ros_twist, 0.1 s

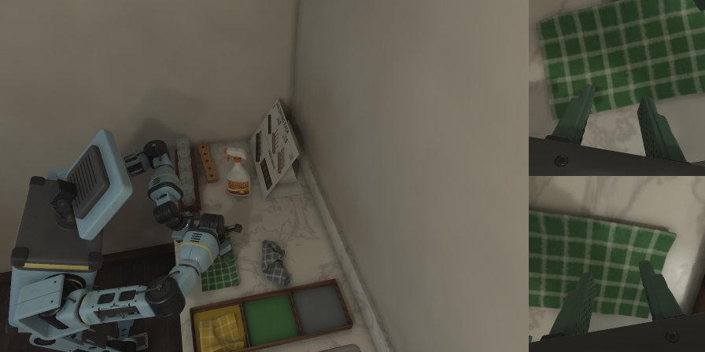R 574 -75 94, 12 -4 -99, 37 -92 9, 44. L 484 42 83, 45 -3 -89, -38 -91 -16, 44. Base. Camera 527 -930 1396, 16 68 -71, 97 -22 1

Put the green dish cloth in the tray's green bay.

right_twist: {linear: {x: 0.051, y: 0.087, z: -0.028}, angular: {x: 0.05, y: 0.23, z: -0.49}}
right_gripper: {position: 0.044}
left_twist: {linear: {x: 0.014, y: -0.059, z: -0.024}, angular: {x: -0.20, y: 0.06, z: 0.47}}
left_gripper: {position: 0.044}
cmd_vel: {linear: {x: 0.000, y: 0.000}, angular: {z: 0.00}}
